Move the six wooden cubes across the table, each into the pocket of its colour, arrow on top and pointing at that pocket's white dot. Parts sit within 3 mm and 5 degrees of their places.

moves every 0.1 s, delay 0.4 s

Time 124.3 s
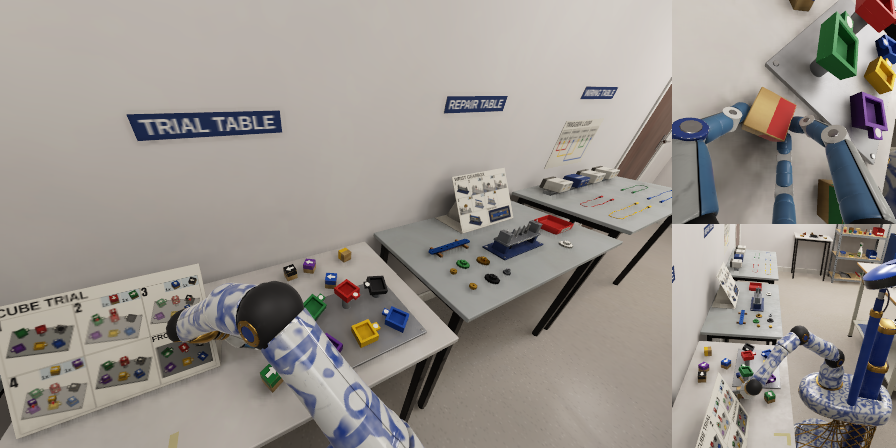C530 R448661360556570544564497423036t500449646i512506647m489507647e477574307

R500500500t500485500i503502500m494503500
Rt500480498i504502500m492505500
Rt500477496i505503500m492505500
Rt500489499i502501500m498501500
Rt500498502i500501500m502499500
Rt500503503i499500500m503498500
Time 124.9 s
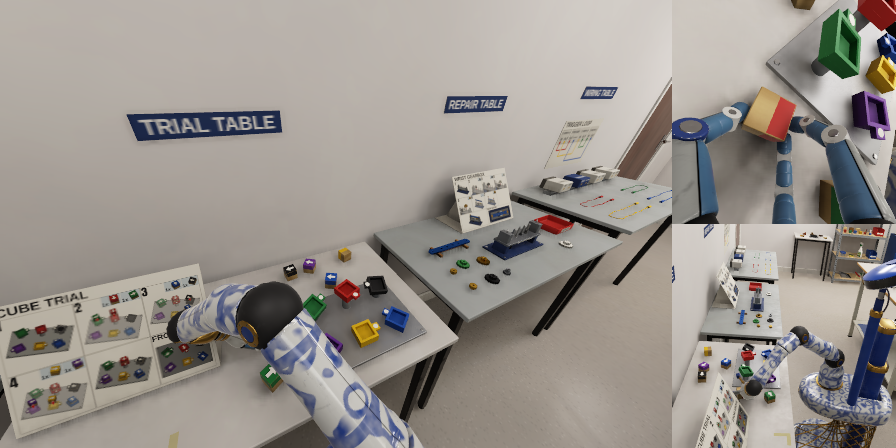C530 R448662360556570544564497423038t500446646i512506647m488507647e476574307

Rt500504502
hold
hold
R500489497
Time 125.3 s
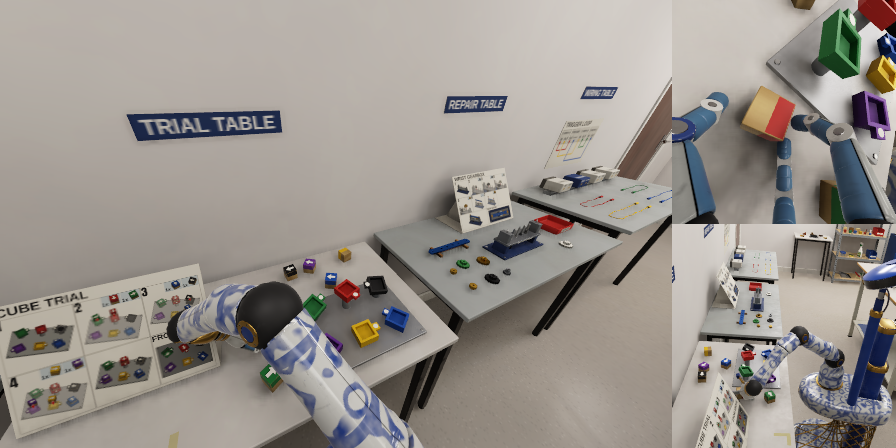C530 R448662360556570544564497423059t500426645i516509647m483510647e476574307

R499478493500500501500
R495477488501502507500
R491482485502504512500
R490489486502506515500
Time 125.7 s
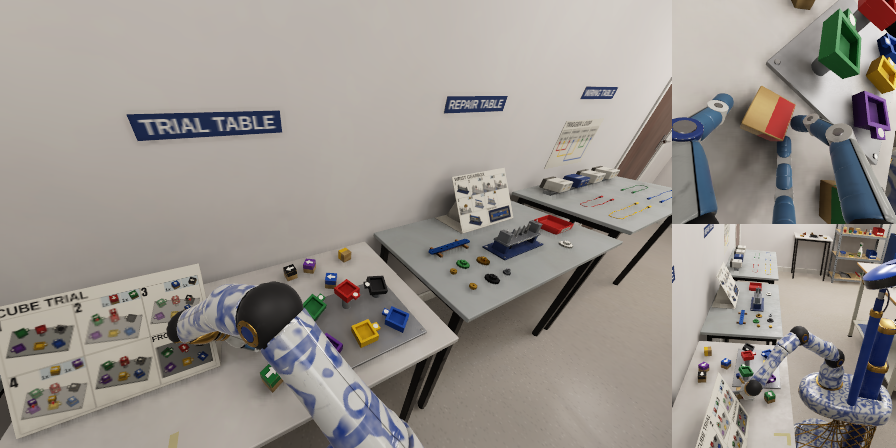C530 R448661359556570544564497423054t500430647i515509647m485509647e476574307

R491495489502507516500
R492498491502507516500
R493498491502507516500
R492497491502507516500
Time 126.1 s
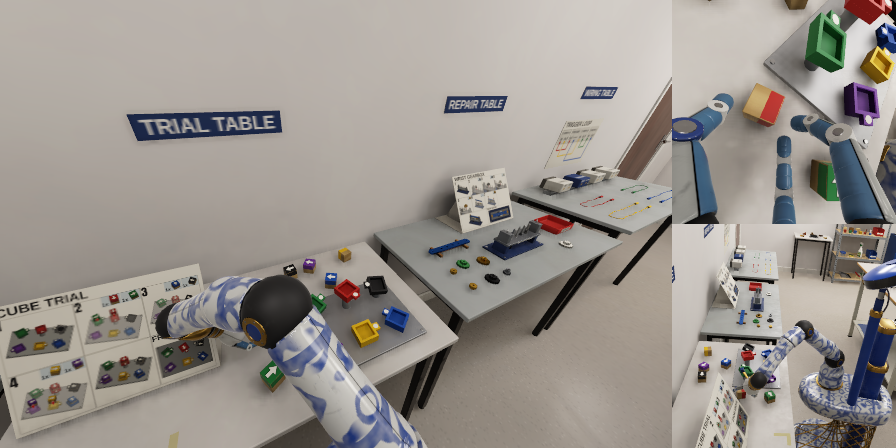C530 R445653354549576543561506421054t500430647i515509647m485509647e481567304

R492497491502508517500
R491498491502509516500
R491498490502509516500
R491498490502509515500
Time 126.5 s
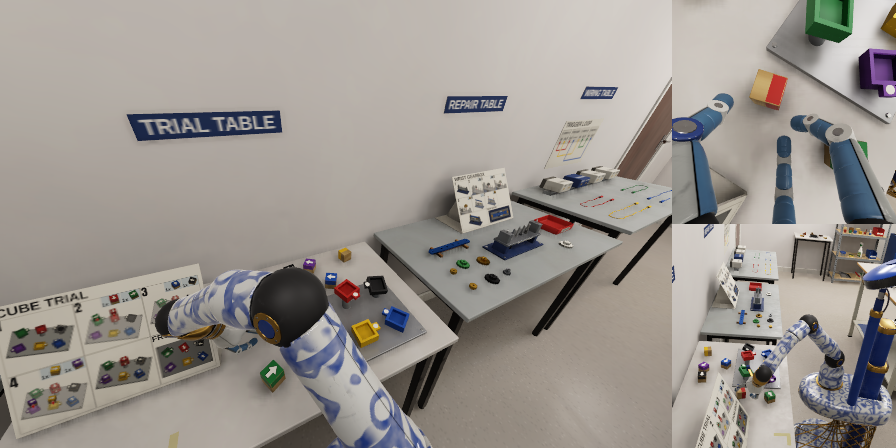C530 R441652350534584541549522415054t500430647i515509647m485509647e486561301

R491497490502509515500
R489498490501509515500
R489497489501510515500
R489497489502511514500
